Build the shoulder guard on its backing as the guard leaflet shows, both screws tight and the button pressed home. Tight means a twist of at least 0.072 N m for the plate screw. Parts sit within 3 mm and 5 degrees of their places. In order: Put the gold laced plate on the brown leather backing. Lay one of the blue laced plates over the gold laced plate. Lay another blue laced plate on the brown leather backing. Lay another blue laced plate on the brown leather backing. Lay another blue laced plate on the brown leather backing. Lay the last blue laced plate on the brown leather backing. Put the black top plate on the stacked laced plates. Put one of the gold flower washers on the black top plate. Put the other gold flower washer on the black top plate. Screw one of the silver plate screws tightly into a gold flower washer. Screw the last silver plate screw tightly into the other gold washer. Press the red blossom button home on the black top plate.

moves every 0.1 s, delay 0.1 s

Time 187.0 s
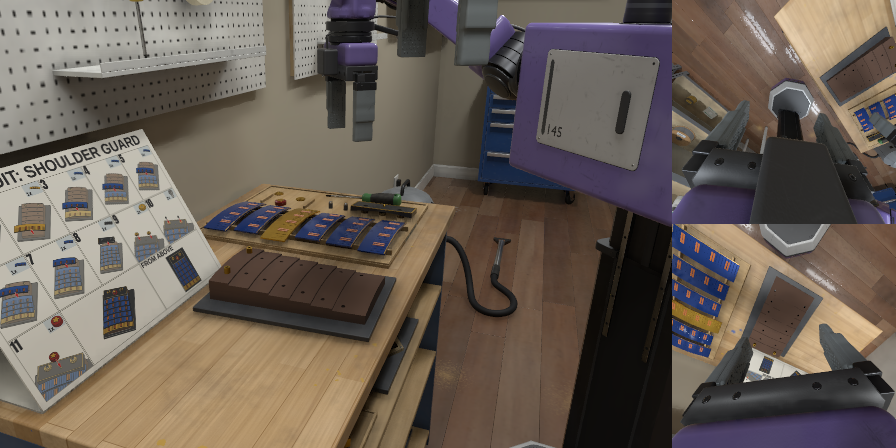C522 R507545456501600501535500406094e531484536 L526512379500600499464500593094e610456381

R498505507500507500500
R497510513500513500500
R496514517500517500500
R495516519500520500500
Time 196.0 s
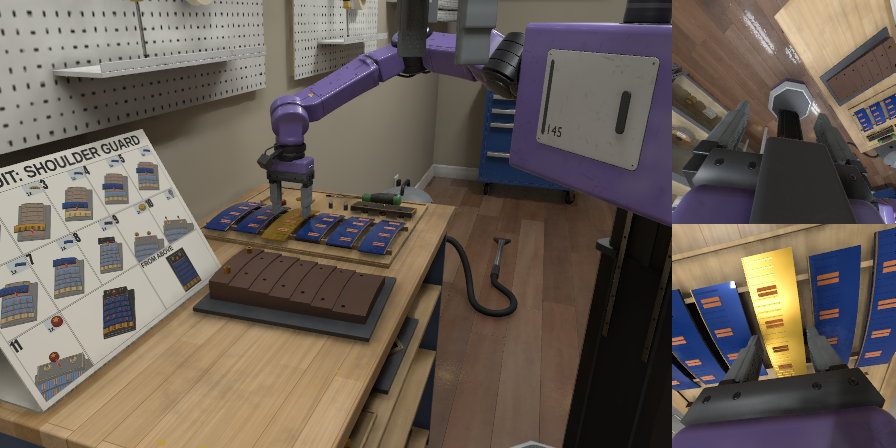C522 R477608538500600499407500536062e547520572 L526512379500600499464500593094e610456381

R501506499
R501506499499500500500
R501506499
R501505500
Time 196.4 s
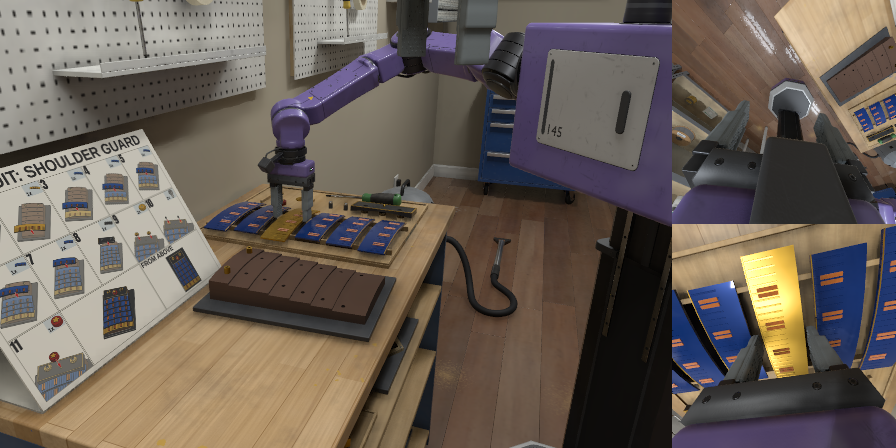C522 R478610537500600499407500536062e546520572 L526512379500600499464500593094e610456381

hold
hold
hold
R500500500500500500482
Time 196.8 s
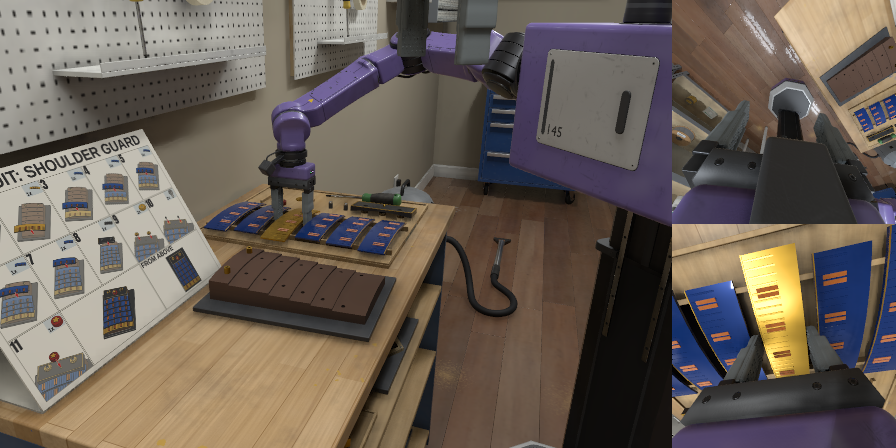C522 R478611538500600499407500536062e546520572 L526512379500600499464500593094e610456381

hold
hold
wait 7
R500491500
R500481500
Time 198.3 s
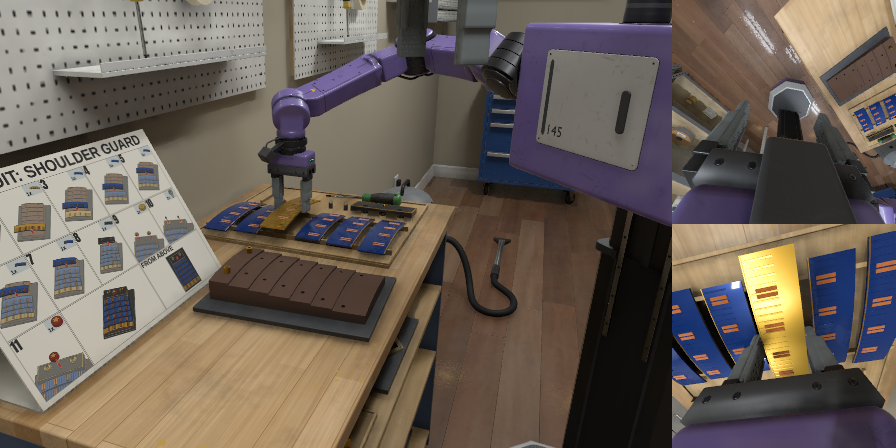C522 R478605537499600498407500536056e549522574 L526512380500600499464500593094e610456381

R511479466
R514482458500499500500
R518484452
R520488448499499500500
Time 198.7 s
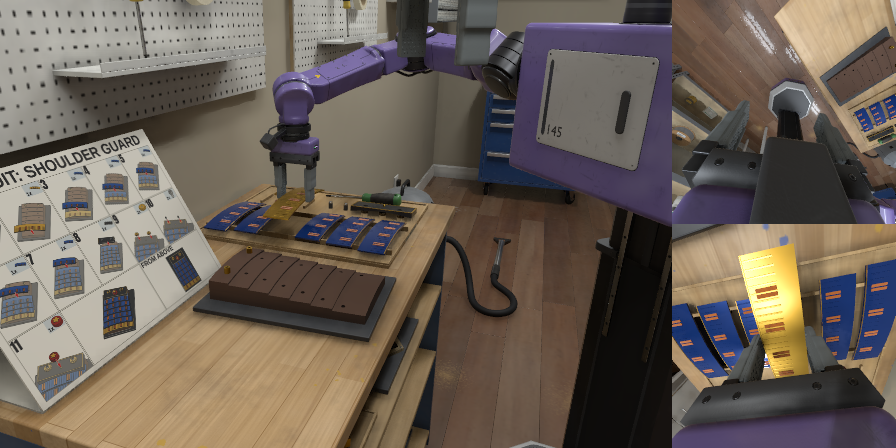C522 R481595526500600500406500535056e548519573 L526512379500600499464500593094e610456381

R520492449
R519495451499499499500
R518497453
R517498455499499500500
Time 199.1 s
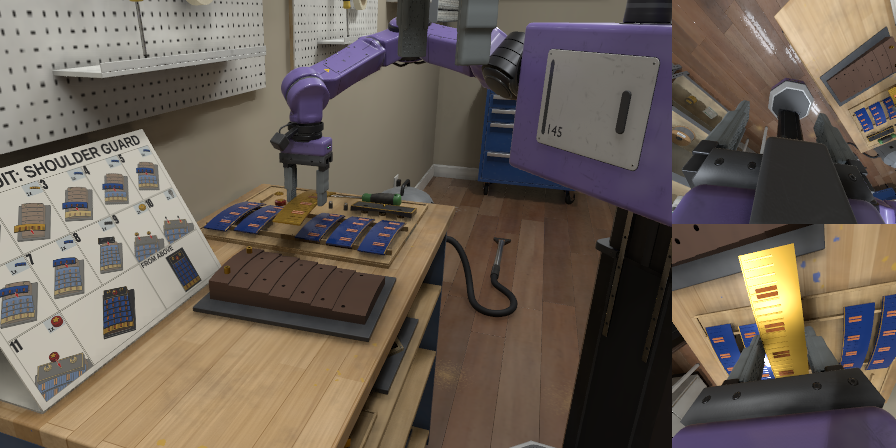C522 R489591509500600499406500534056e542513568 L526512379500600499464500593094e610456381

R516499456
R516500457499499500500
R516500457500499500500
R517500456
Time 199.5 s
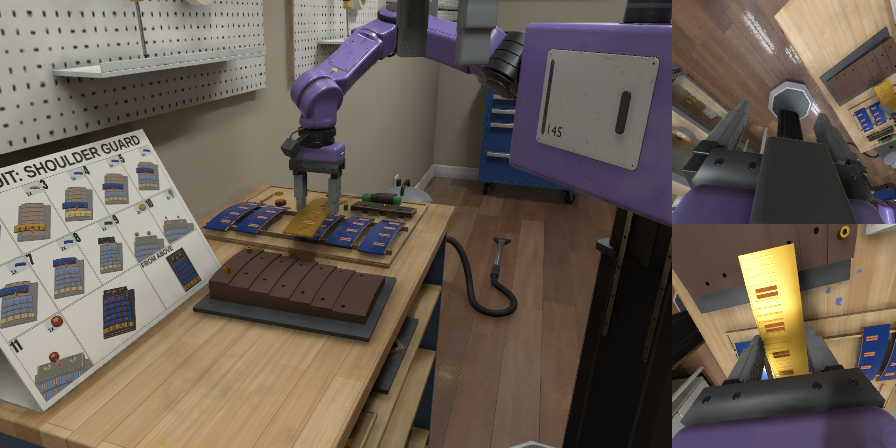C522 R495591493500600499406500533056e535508560 L526512380500600499464501593094e610456381

R518502456499499500500
R518503457499499500500
R518503457
R518503457499499500500
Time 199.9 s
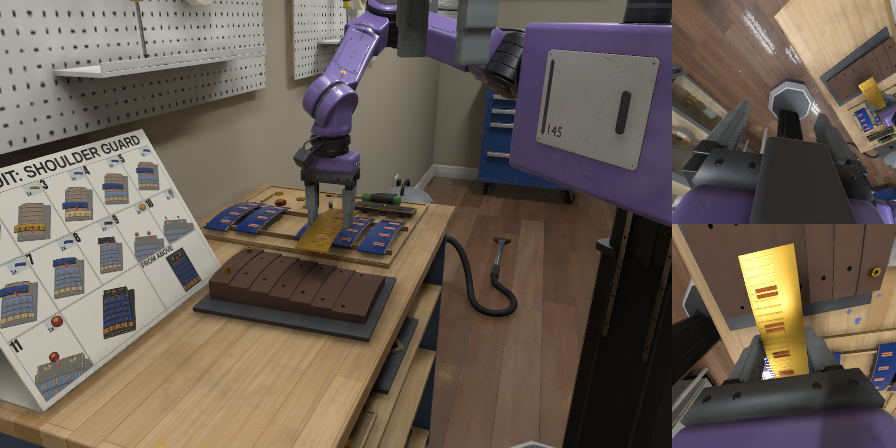C522 R501591478500600500405500532056e528504550 L526512379500600499464500593094e610456381

R518504457499499500500
R517505457499498500500
R515505460
R513504464
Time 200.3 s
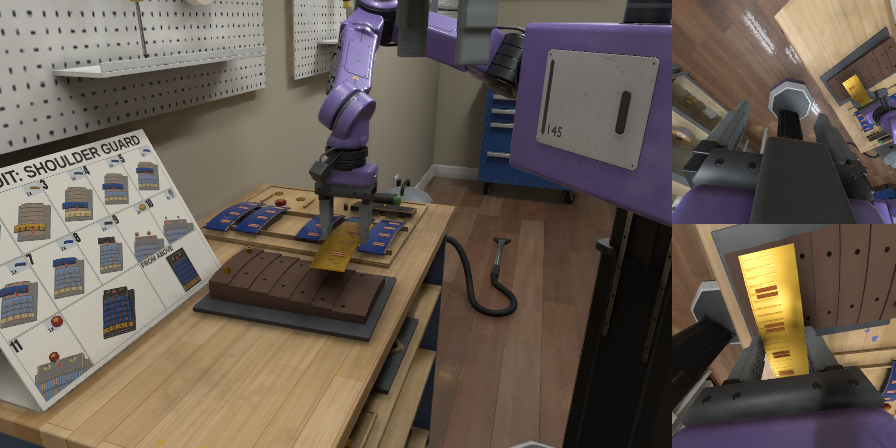C522 R508593463500600500405500530056e522503537 L526512379500600499464500593094e610456381

R511504471
R508503479
R505502488
hold
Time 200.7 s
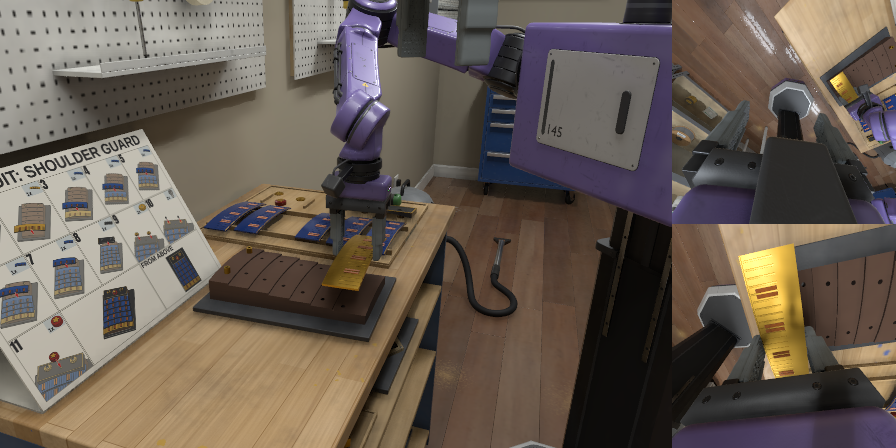C522 R512594452500600499405500530056e518503527 L526512379500600499464500593094e610456381

hold
hold
hold
R500503500
R501507500
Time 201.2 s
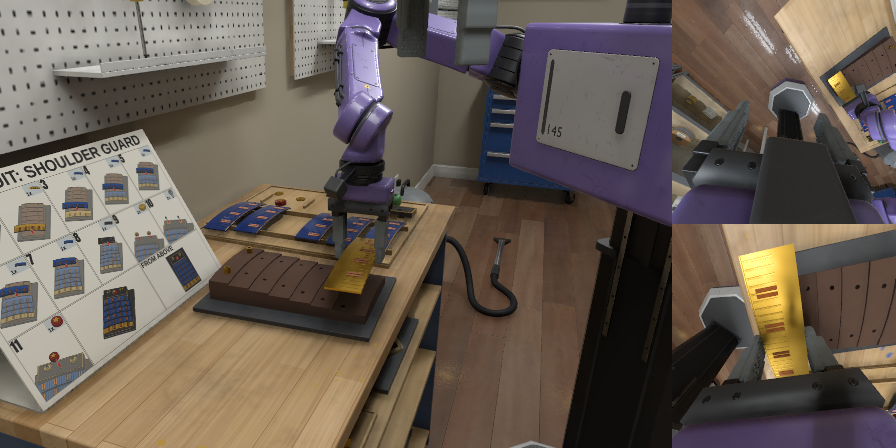C522 R512594450500600499405500530056e518503526 L526512380500600499464500593094e610456381

R502514500
R502518500
R502522500
R502522500
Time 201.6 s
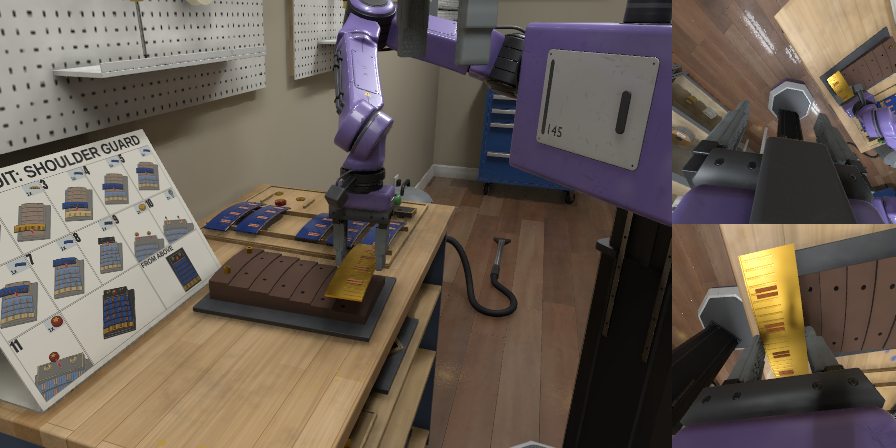C522 R513598450500600499405500530056e517505525 L526512379500600499464500593094e610456381

R502517500
R502510500
R502504500
hold
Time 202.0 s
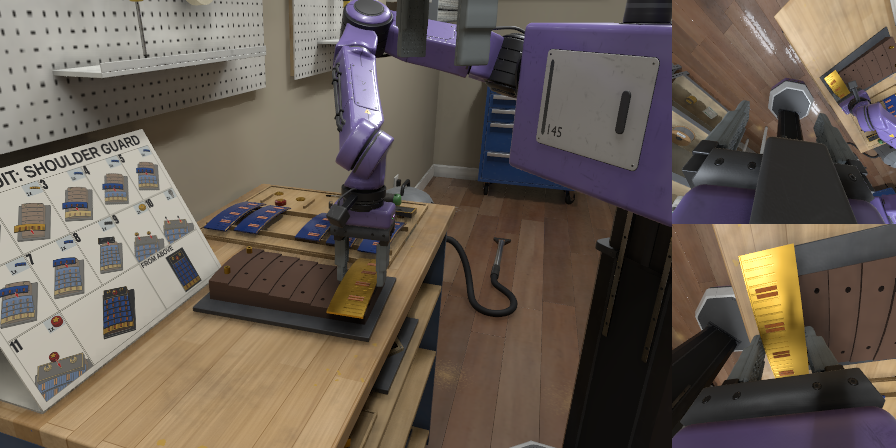C522 R513605450500600499405500530056e516508523 L526512379500600499464500593094e610456381

hold
R500500500
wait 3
R501501501
R501502501
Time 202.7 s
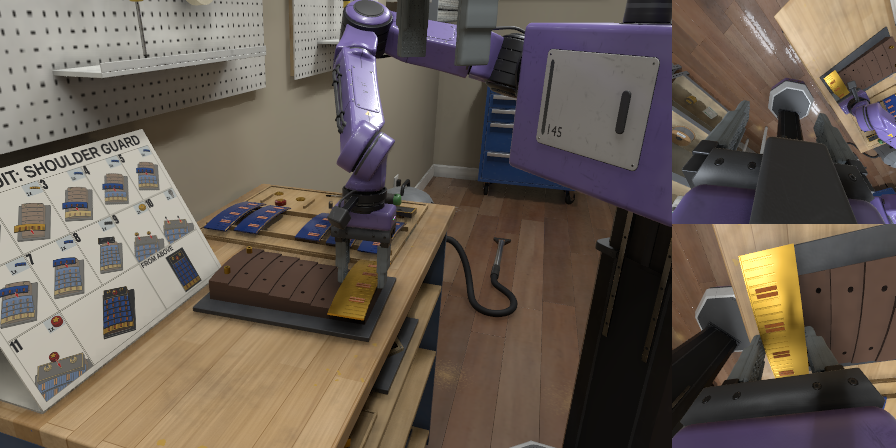C522 R514605450500600499405500530056e516509523 L526512379500600499464500593094e610456381

R500503501500501500500
R500502501
hold
R500501500
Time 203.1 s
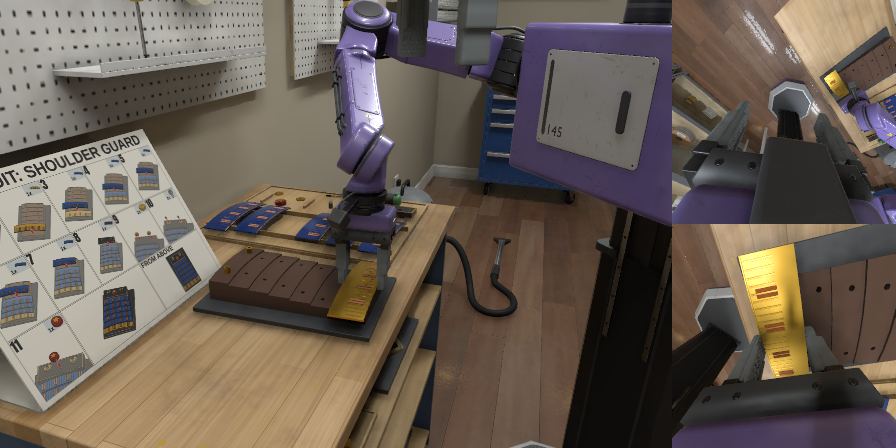C522 R514606451500600499405500531056e516509523 L526512379500600499464500593094e610456381

R500502500
R500503500
R500503500
R500502500
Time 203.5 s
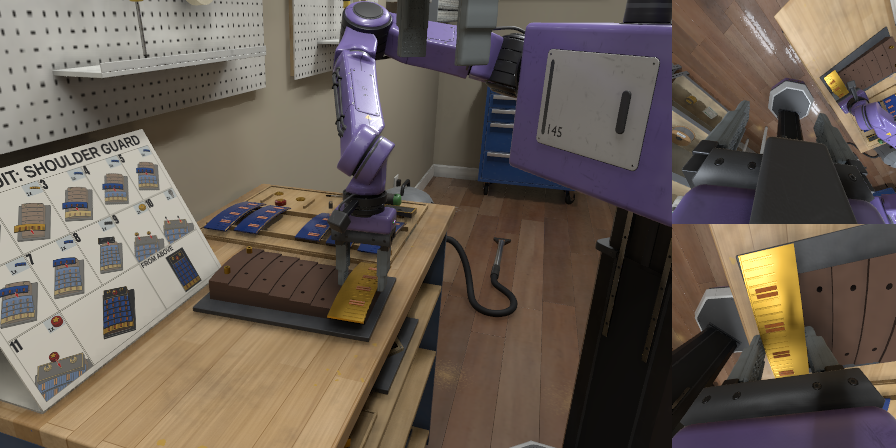C522 R514607451500600499405500531056e516509523 L526512379500600499464500593094e610456381

R501502500
R501503500
R500503500
R500503501
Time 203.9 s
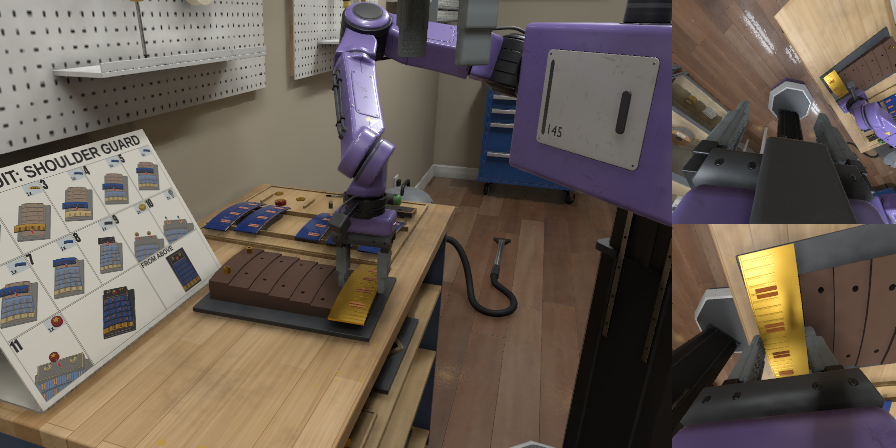C522 R514608451500600499405500531056e516510522 L526512379500600499464500593094e610456381

hold
R500500500
hold
hold
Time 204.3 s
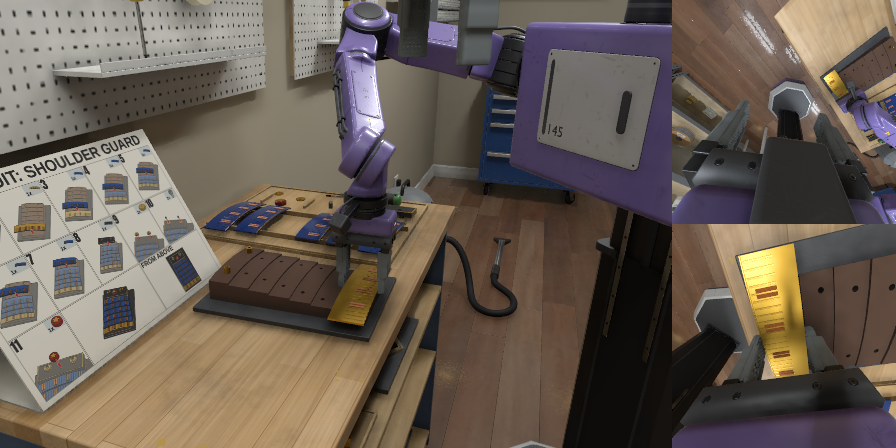C522 R514608451500600499405500530056e516510522 L526512379500600499464500593094e610456381

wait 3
R500501501
R500502501
R500503501
hold
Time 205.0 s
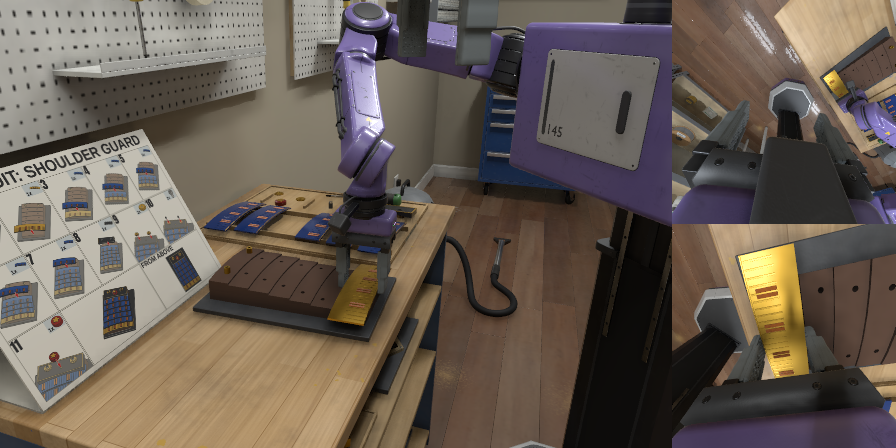C522 R514608451500600499405500530056e516510522 L526512379500600499464500593094e610456381

R500504501
hold
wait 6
R500501500500500500514
R500503501500500499507
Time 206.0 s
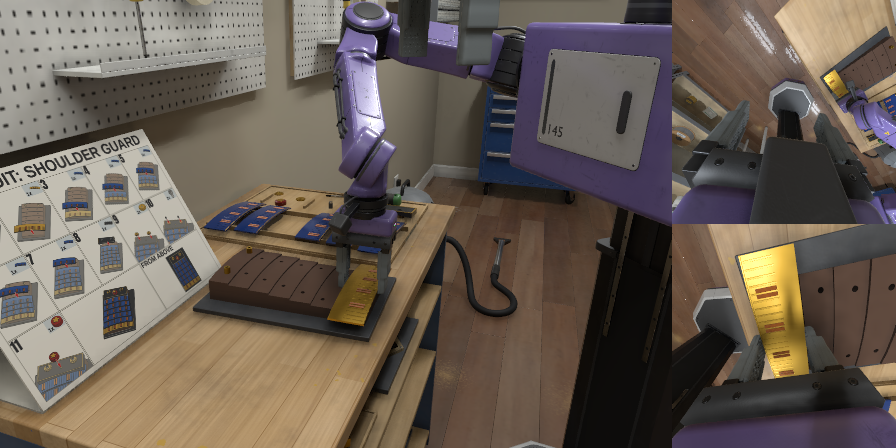C522 R514608451499600499405499531056e516510522 L527512379500600499464500593094e610456381

R499504501
hold
hold
hold
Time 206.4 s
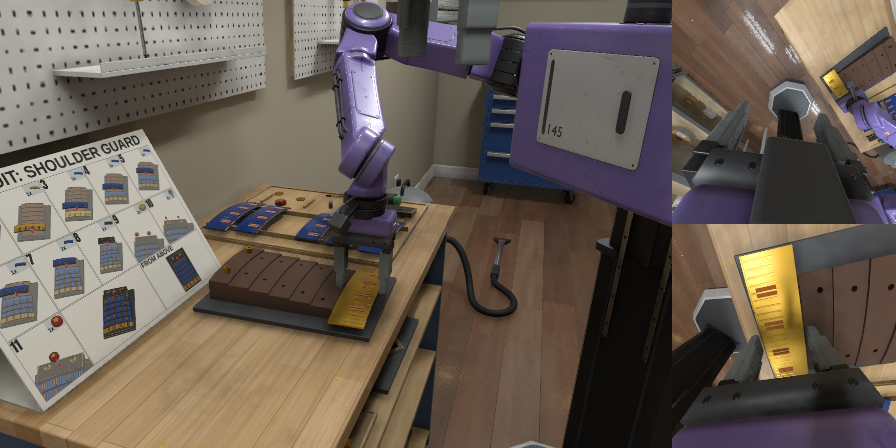C522 R514608451499600499405499531063e516510522 L526512380500600499464500593094e610456381

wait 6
R501501500
R501499500
R501497500
R501496500
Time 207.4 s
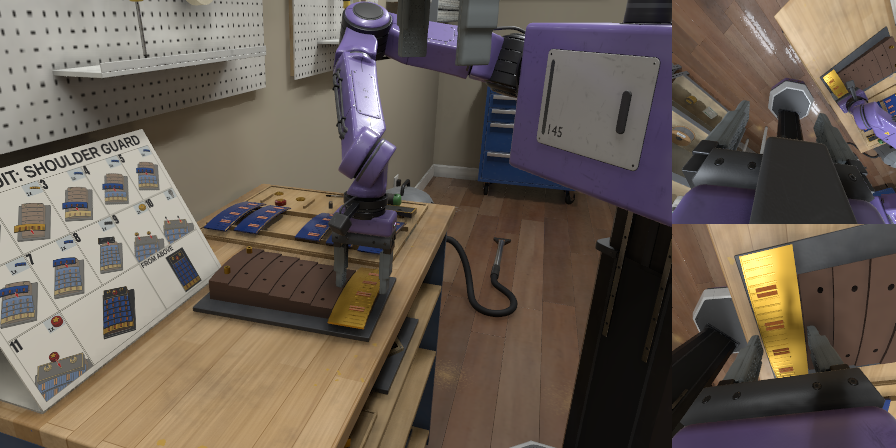C522 R514608451499600499405500531063e516510522 L526512379500600499464500593094e610456381

hold
hold
hold
hold
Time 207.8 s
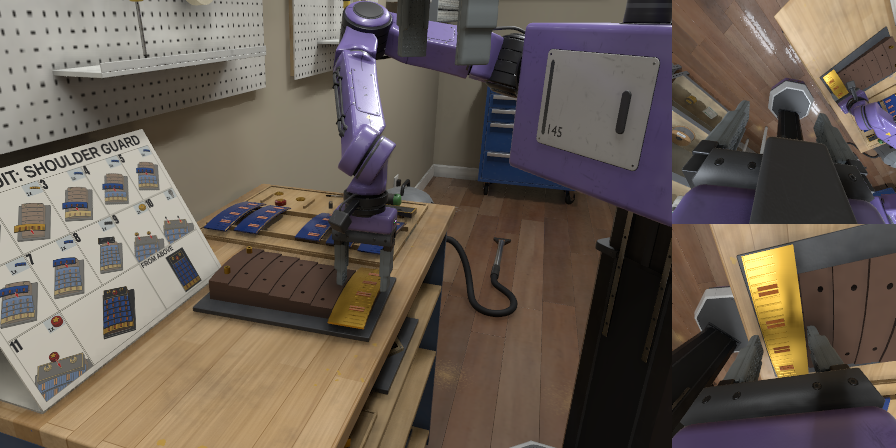C522 R514607451500600499405500531063e516509522 L526512379500600499464500593094e610456381

R497500501500500500460
R494500502500500500460
R492500503500500500464
R491501502
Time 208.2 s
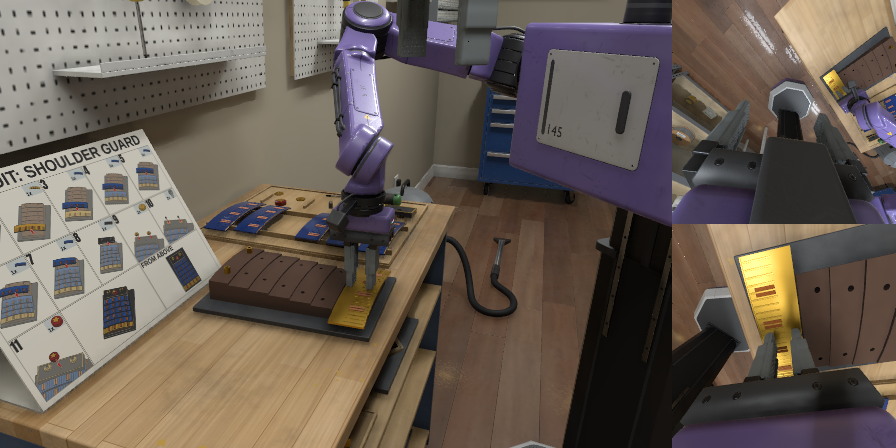C522 R513607451500600499405500530023e516509523 L526512379500600499464500593094e610456381

R494502501
hold
hold
hold
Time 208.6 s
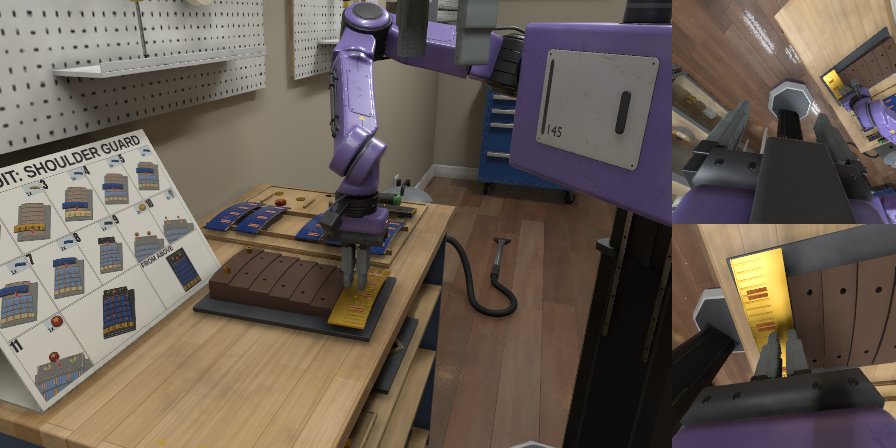C522 R511607451500600499405500531012e516510523 L526512379500600499464500593094e610456381

R500501500
R500503500
R500506500
R500508500
R500509500
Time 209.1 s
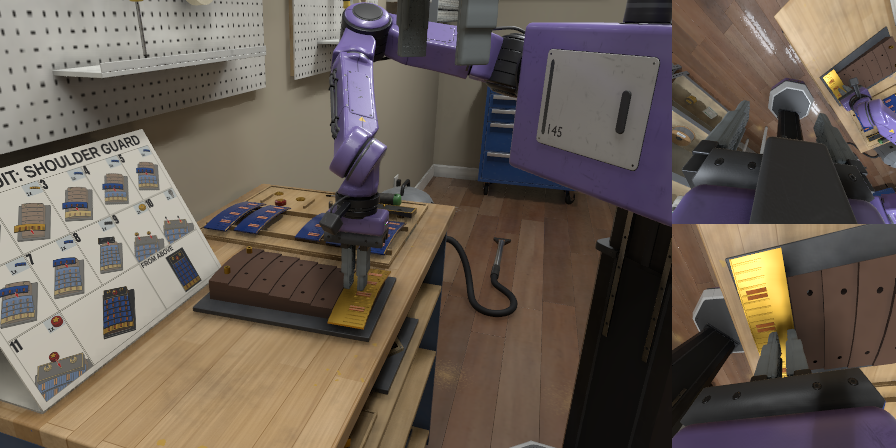C522 R511608451500600499405500531012e516510523 L526512380500600499464500593094e610456381

hold
hold
R500508500
hold
hold
R500507500
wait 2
R499495501500500499540
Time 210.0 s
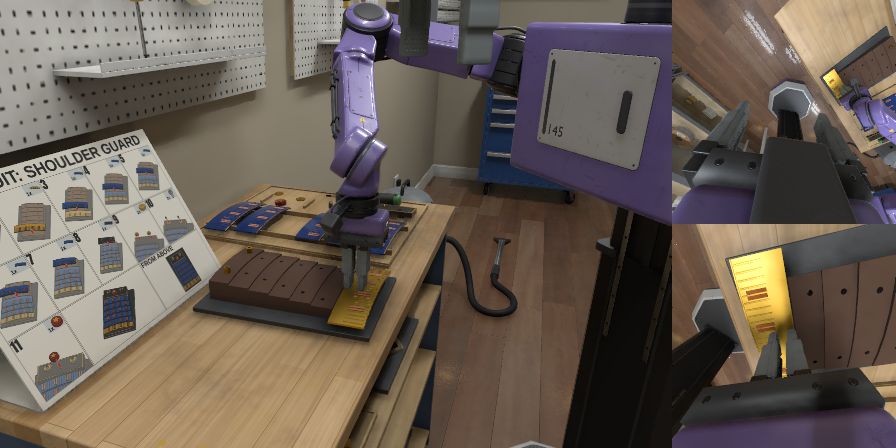C522 R511608451500600499405500531012e516510523 L527512380499600499464500593094e610456381

R498489503500500499540
R495483507499500499535
R492481513
R489482521500501500500
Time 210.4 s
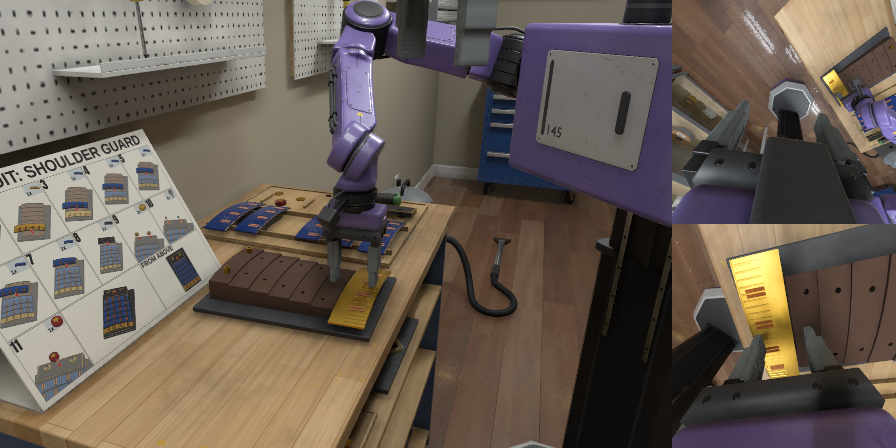C522 R510605452501600499405501530062e517509525 L526512379500600499464500593094e610456381

R484484528
R481487534
R478489539
R476490542500501500500
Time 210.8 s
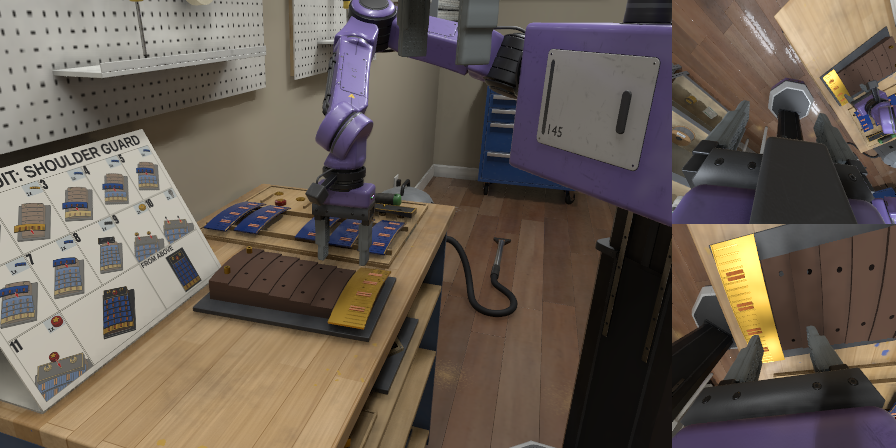C522 R505599461500600499405501531062e520506534 L526512379500600499464500593094e610456381

R475491545
R473494546
R472497547
R471499546501501500500
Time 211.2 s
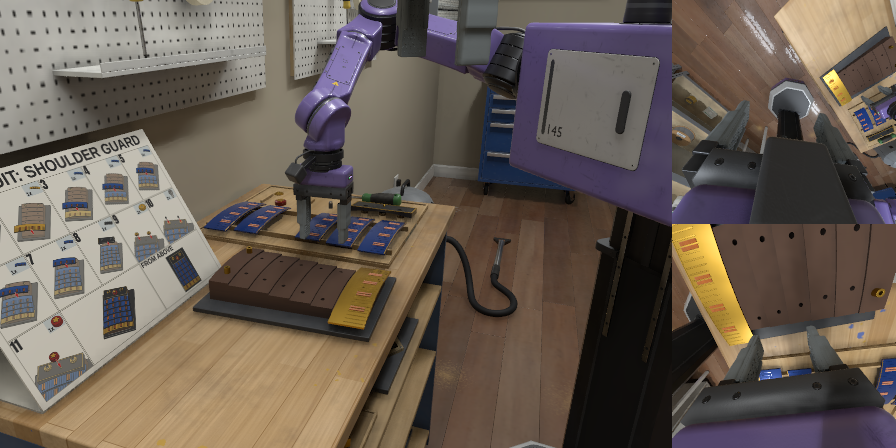C522 R496596477500600498405501532062e526506547 L526512380500600499464500593094e610456381

R472499545
R474500543
R475500542
R476500542501501500500
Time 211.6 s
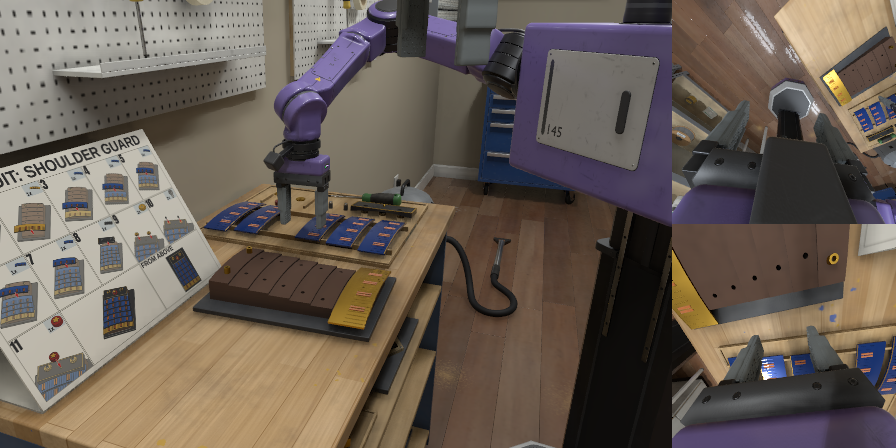C522 R486595493501600498406501533062e531508555 L526512379500600499464500593094e610456381

R476501543
R475502542
R474504542
R473504541
